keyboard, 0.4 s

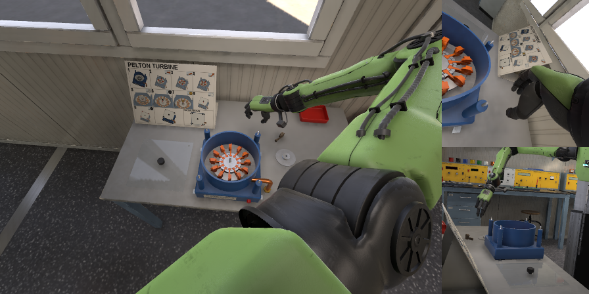R 146 589 521, 6 97 22, -84 -7 53, 43, tips 15 18 125, 24 75 126, 7 76 126, -10 41 66. Base. Head -37 57. Camera 775, 0 84 54, 100 0 0

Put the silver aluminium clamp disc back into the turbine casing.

> d24 f17 s4 k2 e2 j1 z3 index 0 1 0
